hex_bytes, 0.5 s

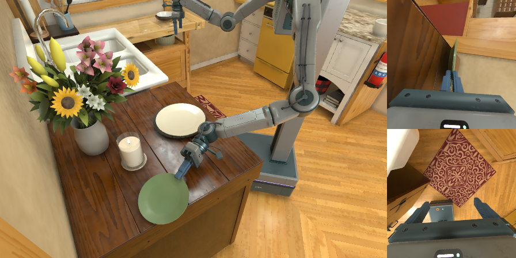R -107 562 1589, 0 100 0, 22 0 98, 110. L -58 691 483, -54 32 -78, -18 -95 -26, 5. Camera 1646, 0 68 73, 100 1 0

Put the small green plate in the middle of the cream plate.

7FE8048008008008000008038D97EE800800800FFF
